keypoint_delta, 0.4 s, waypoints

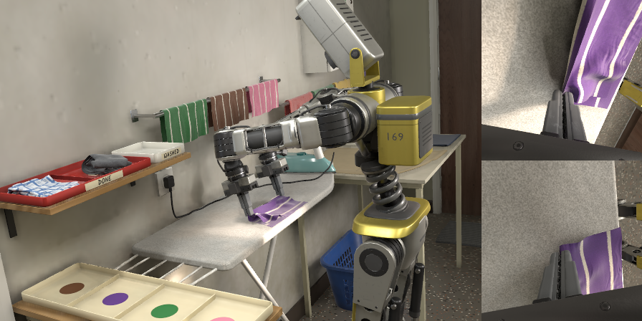R 83 601 1917, 22 97 -14, 81 -26 -52, 2. L -35 600 1734, 22 97 -14, 82 -26 -51, 2. Base. Camera 1513, -2 24 97, 99 10 0

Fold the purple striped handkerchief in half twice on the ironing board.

R490510507499500501506497497 L489510508498500499506498495 B500500500
